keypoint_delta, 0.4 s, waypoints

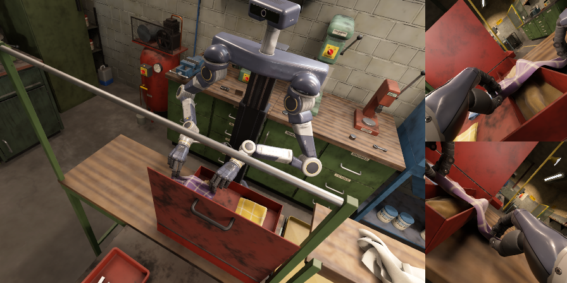R -43 841 686, -14 85 -51, -23 -53 -82, 0, tips 16 41 123, 24 56 125, 7 56 125, -10 43 56, -22 42 51. L 127 808 598, -32 85 -42, 52 53 67, 0, tips 17 -42 123, 24 -55 125, 6 -55 124, -10 -43 56, -22 -42 51. Base. Camera 873, 10 66 74, 99 -15 0

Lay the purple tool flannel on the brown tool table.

R501502506504510516495489484t499486502i500510501m499511501r500497509l500498506 L503501504512510514490489487t498515502i499489501m500488502r500502508l501502508 B500500500
